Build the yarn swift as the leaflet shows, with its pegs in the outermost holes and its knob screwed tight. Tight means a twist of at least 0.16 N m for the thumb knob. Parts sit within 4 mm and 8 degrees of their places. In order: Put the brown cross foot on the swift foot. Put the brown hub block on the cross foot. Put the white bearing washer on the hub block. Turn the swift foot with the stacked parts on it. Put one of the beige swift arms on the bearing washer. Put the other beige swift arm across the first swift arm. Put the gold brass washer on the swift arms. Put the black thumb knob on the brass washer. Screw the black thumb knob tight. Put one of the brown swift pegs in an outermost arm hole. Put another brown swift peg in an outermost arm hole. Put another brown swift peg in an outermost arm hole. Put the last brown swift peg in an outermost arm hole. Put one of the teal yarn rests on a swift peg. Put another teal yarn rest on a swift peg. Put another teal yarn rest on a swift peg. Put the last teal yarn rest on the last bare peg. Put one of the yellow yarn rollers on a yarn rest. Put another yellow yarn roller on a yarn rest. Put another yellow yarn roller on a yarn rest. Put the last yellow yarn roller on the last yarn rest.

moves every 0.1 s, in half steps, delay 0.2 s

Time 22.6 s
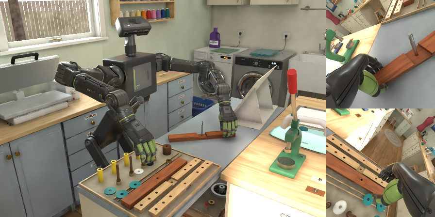C521 R481632471499600501579501438047t515516625i521578625m504578626r488579622l472580609e402569531 L574660574500600500489500599038t516479624i522427626m505427624r487427621l472430609e564600673

R507558495
R506554497
R502544498
R502532500500500498500
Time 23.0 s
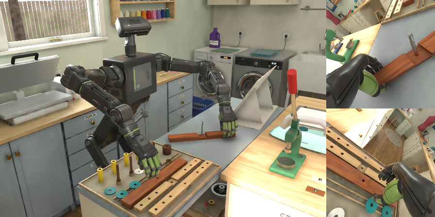C521 R484645468499600500579501438047t515516625i521578625m504578626r488579622l472580609e409572528 L574660574500600500489500599038t516479624i522427626m505427624r487427621l472430609e564600673

R502520502
R501512504
R501504504
hold
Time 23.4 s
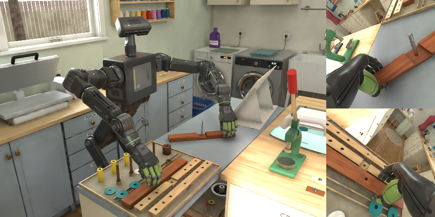C521 R485652467500600501579500438047t515516625i521578625m504578626r488579622l472580609e411575526 L574660574500600500489500599038t515479624i522427626m505427624r487427621l472430609e564600673

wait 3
R501500504
hold
R501500504
hold
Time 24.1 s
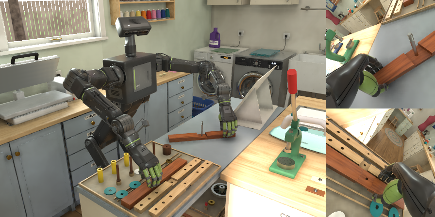C521 R485653467500600500579500438047t515516625i521578625m504578626r488579622l472580609e411575526 L574660574500600500489500599038t516479624i522427626m505427624r487427621l472430609e564600673

R501500504
hold
R498500502
hold
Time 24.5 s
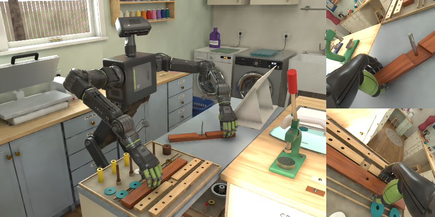C521 R485653467500600500579500438047t515516625i521578625m504578626r488579622l472580609e412575526 L574660574500600500489500599038t515479624i522427626m505427624r487427621l472430609e564600673

R498498502
R499498504
R499500504
hold
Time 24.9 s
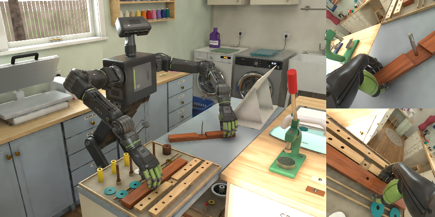C521 R485654467500600500579500438047t515516625i521578625m504578626r488579622l472580609e412576526 L574660574500600500489500599038t516479624i522427626m505427624r487427621l472430609e564600673

R500500502
hold
R500500502 Lt504457483i498529490r501507499
hold
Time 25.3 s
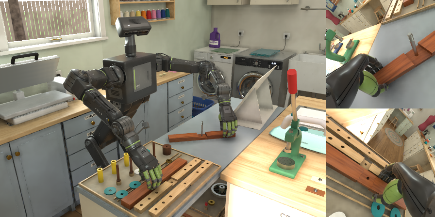C521 R485655467500600500579500438047t515516625i521578625m504578626r488579622l472580609e412576526 L574660574500600500489500599038t516479624i522427626m505427624r487427621l472430609e564600673

R501500504
hold
hold
R499500504
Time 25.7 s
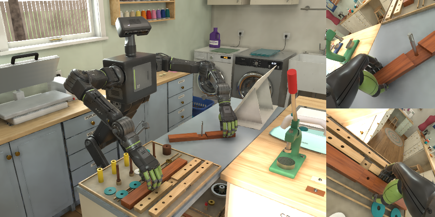C521 R485655467500600500579500438047t515516625i521578625m504578626r488579622l472580609e412576526 L574660574500600500489500599038t516479624i522427626m505427624r488427622l472430609e564600673

hold
R499500504
hold
R501496504 L500496502
R500496502
hold
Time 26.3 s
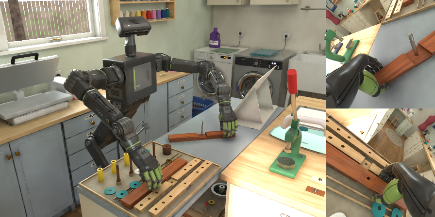C521 R485656467500600500579500438047t515516625i521578625m504578626r488579622l472580609e412576526 L574660574500600500489500599038t516479624i522427626m505427624r488427622l472430609e564600673

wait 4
R497496505m500500499
hold
R497496507
R497496507m500500501
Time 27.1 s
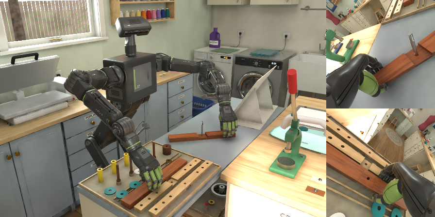C521 R485655467500600500579500438047t515516625i521578625m504578625r488579622l472580609e412576526 L574660574500600500489500599038t516479624i522427626m505427624r488427622l472430609e564600673

hold
hold
hold
hold
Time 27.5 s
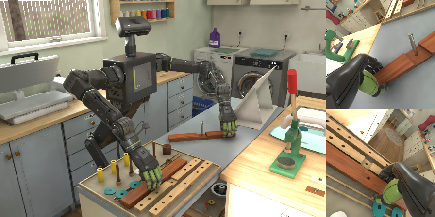C521 R485655468500600501579500438048t515516625i521579625m504579626r488579622l472580609e412576526 L574660574500600500489500599038t516479624i522427626m505427624r488427622l472430609e564600673

R497496505
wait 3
Ri500499500
R497496505t500504499i500498500m500498499r500494500l500494500 Lt505457483i498530490r501508498
R495498507t501513498i500493499m500496499
Rt501523495i500488498m500493498
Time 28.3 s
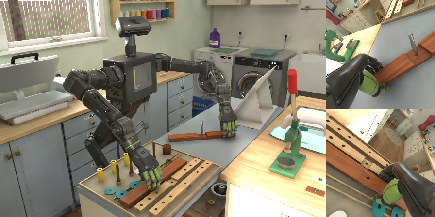C521 R485655468500600501579500438048t515516625i521579625m504579626r488579622l472580609e411576526 L574660574500600500489500599038t516479624i522427626m505427624r488427622l472430609e564600673

R497498507t502524494i500487498m500493499
Rt501514497i500492499m500496499r500497499 L498498502
R499502504t500505500i500494500m500496500l500498500
R498502502t500497501i499500500m500499500r500499500 L500496502
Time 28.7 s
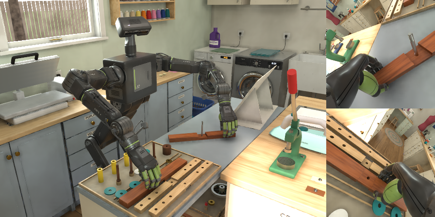C521 R484655468501600500579500438033t516527623i521575625m504575625r488573622l472575609e410576526 L574659574500600500489500599038t516480624i522427626m505427624r488427622l472430609e564600673

Ri500501500
hold
hold
Rr500499500
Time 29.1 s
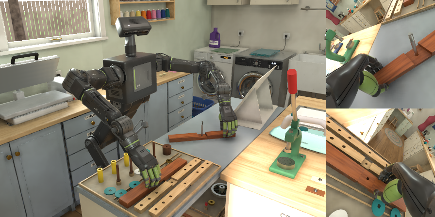C521 R484654468501600500579500438029t516527623i521571624m504573625r488572621l472573609e410576526 L574659574500600500489500599038t516480624i522427626m505427624r489428622l472430609e564600673

hold
R497500505t499496501i500503501m500501501
R497496505t499495501
R499494504t499494501r500504500l500505500
Rt500499500i500499500m500498500r499500500l500497500
Rt500495500i500502500m500501500r500504500l500504500
